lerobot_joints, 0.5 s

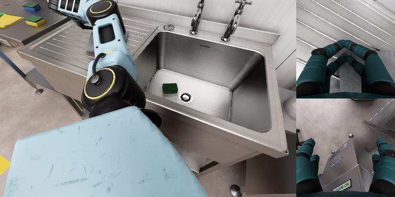R joints 145 54 -126 109 -59 91 136, 418 -242 1033, 0 0 -100, 0 100 0, 112, tips 19 -66 131, 19 66 131, -19 66 131, -19 -66 131. L joints 112 76 78 49 127 72 -150, 45 908 952, 42 61 -67, 91 -35 24, 0, tips 19 4 131, 19 -6 133, -19 -7 132, -19 8 133. Torso joints 607. Camera 77 71 1298, 20 56 -80, 94 -34 0
{"right_j1.pos": 144.5, "right_j2.pos": 53.9, "right_j3.pos": -125.9, "right_j4.pos": 109.2, "right_j5.pos": -58.8, "right_j6.pos": 91.4, "right_j7.pos": 135.8, "right_grip.pos": 100, "right_thumb_x.pos": 18.6, "right_thumb_y.pos": -65.9, "right_thumb_z.pos": 131.1, "right_index_x.pos": 18.6, "right_index_y.pos": 65.8, "right_index_z.pos": 131.2, "right_middle_x.pos": -18.6, "right_middle_y.pos": 65.8, "right_middle_z.pos": 131.2, "right_ring_x.pos": -18.6, "right_ring_y.pos": -65.8, "right_ring_z.pos": 131.2, "left_j1.pos": 112.0, "left_j2.pos": 75.9, "left_j3.pos": 78.1, "left_j4.pos": 49.1, "left_j5.pos": 126.5, "left_j6.pos": 72.4, "left_j7.pos": -149.5, "left_grip.pos": 0, "left_thumb_x.pos": 18.7, "left_thumb_y.pos": 3.8, "left_thumb_z.pos": 131.4, "left_index_x.pos": 18.6, "left_index_y.pos": -6.1, "left_index_z.pos": 132.5, "left_middle_x.pos": -18.6, "left_middle_y.pos": -6.7, "left_middle_z.pos": 132.4, "left_ring_x.pos": -18.6, "left_ring_y.pos": 8.5, "left_ring_z.pos": 132.8, "t1.pos": 606.8}

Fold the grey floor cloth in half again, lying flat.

{"right_j1.pos": 144.5, "right_j2.pos": 53.9, "right_j3.pos": -125.9, "right_j4.pos": 109.2, "right_j5.pos": -58.8, "right_j6.pos": 91.4, "right_j7.pos": 135.8, "right_grip.pos": 100, "right_thumb_x.pos": 18.6, "right_thumb_y.pos": -65.8, "right_thumb_z.pos": 131.2, "right_index_x.pos": 18.6, "right_index_y.pos": 65.7, "right_index_z.pos": 131.2, "right_middle_x.pos": -18.6, "right_middle_y.pos": 65.7, "right_middle_z.pos": 131.2, "right_ring_x.pos": -18.6, "right_ring_y.pos": -65.7, "right_ring_z.pos": 131.2, "left_j1.pos": 112.0, "left_j2.pos": 75.7, "left_j3.pos": 77.6, "left_j4.pos": 49.4, "left_j5.pos": 126.9, "left_j6.pos": 72.7, "left_j7.pos": -149.4, "left_grip.pos": 0, "left_thumb_x.pos": 18.7, "left_thumb_y.pos": 13.8, "left_thumb_z.pos": 129.9, "left_index_x.pos": 18.6, "left_index_y.pos": -10.2, "left_index_z.pos": 129.0, "left_middle_x.pos": -18.6, "left_middle_y.pos": -10.7, "left_middle_z.pos": 128.8, "left_ring_x.pos": -18.6, "left_ring_y.pos": 11.0, "left_ring_z.pos": 128.8, "t1.pos": 606.8}
